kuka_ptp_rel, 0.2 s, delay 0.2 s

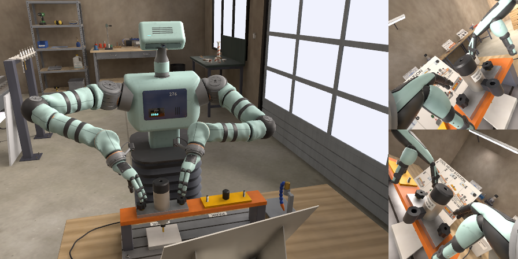R joints 74 73 -82 121 53 -44 83, 485 -156 1015, 11 22 -97, 92 36 19, 81, tips 13 -9 104, 18 88 104, 3 89 105. L joints 63 39 -62 113 54 -81 95, 483 -6 1016, 13 -23 -96, -93 31 -20, 81, tips 12 9 104, 18 -89 104, 3 -89 106. Torso joints 313. Base. Camera 1408 -175 1561, -92 21 -34, 22 97 -1

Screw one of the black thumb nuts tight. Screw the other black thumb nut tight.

R: PTP_REL {A1 4.31, A2 -2.68, A3 -3.82, A4 -5.00, A5 11.87, A6 0.76, A7 -10.98}
R: GRIP(49.7)
R: SET_thumb({thumb_x 0.1, thumb_y 4.9, thumb_z 0.0})
R: SET_index({index_x -0.1, index_y -6.4, index_z -0.6})
R: SET_middle({middle_x 0.0, middle_y -7.1, middle_z 0.0})
L: PTP_REL {A1 1.11, A2 -3.36, A3 0.10, A4 -2.21, A5 3.09, A6 -9.20, A7 9.29}
L: GRIP(50.3)
L: SET_thumb({thumb_x 0.1, thumb_y -5.4, thumb_z 0.0})
L: SET_index({index_x -0.1, index_y 7.5, index_z 0.2})
L: SET_middle({middle_x 0.0, middle_y 5.7, middle_z 0.0})
